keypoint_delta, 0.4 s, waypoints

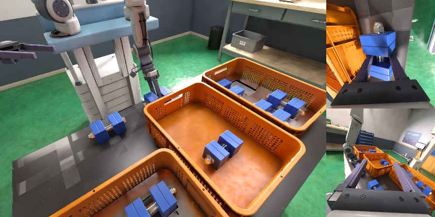R -391 195 481, 100 7 -5, -3 -18 -98, 80. L -46 508 620, 25 90 -34, -53 43 73, 46. Camera 551, -2 69 73, 100 3 0

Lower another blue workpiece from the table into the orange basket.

R500500500 L503510497499500499498500498
